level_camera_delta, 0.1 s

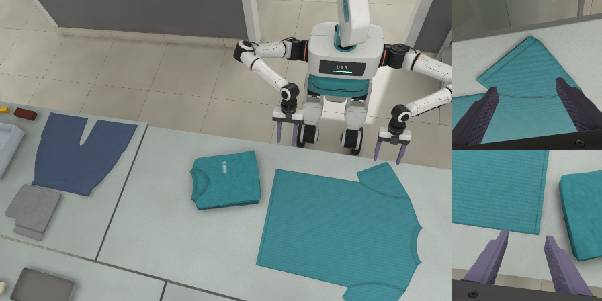R 18 1481 770, -11 91 -40, -97 -1 25, 55. L 476 1636 708, -11 90 -41, 97 0 -25, 88. Base. Camera 2540, -16 88 44, 98 18 0

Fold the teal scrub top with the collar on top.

R492535479499500500496 L501510500500500500464 B500500500
